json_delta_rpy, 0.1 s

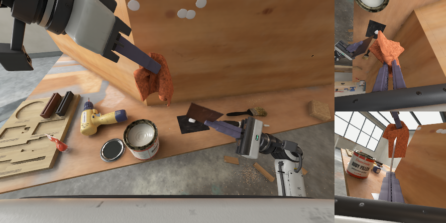R 368 -151 1024, 38 92 11, 87 -39 31, 0. L 406 37 1219, 47 -53 -71, 74 67 0, 11. Base. Head 0 51. Camera 146 0 1364, 62 0 -78, 0 -100 0

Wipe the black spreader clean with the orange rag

{"right": {"position": {"x": -6.1, "y": 0.7, "z": -5.8}, "rotation": {"roll": 3.7, "pitch": 7.7, "yaw": -1.2}}, "left": {"grip": 0.04}}
